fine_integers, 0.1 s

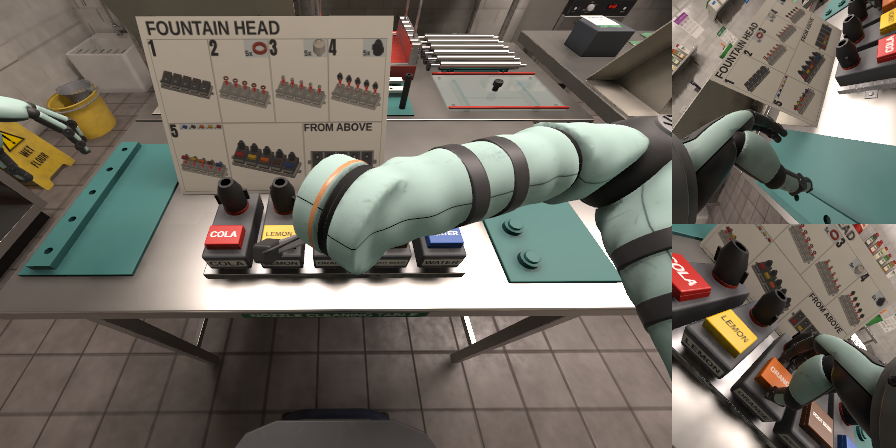R 444 5 76, 1 0 -100, 100 5 1, 30, tips 11 19 104, 20 61 105, 2 61 104. L 525 415 153, 0 0 -100, -82 58 -1, 63, tips 13 -1 105, 18 -77 106, 4 -77 105. Base. Head 0 37. Camera 224 1 404, 59 -1 -81, -1 -100 0
44363,536,7554,21579,22765,126,2967,1150,1886,10404,1979,6123,10520,161,6104,10428,52510,41544,15347,-14437,27890,-89,6331,1279,-111,10467,1767,-7704,10571,395,-7700,10529,0,0,0,-53,6542

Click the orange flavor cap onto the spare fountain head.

44371,524,7500,21585,22790,67,1454,1750,5486,8804,1668,3538,9626,361,4804,10029,52601,41549,15318,-14439,27889,-84,6323,1307,-37,10465,1763,-7724,10569,397,-7706,10524,0,-8,-4,-48,6541
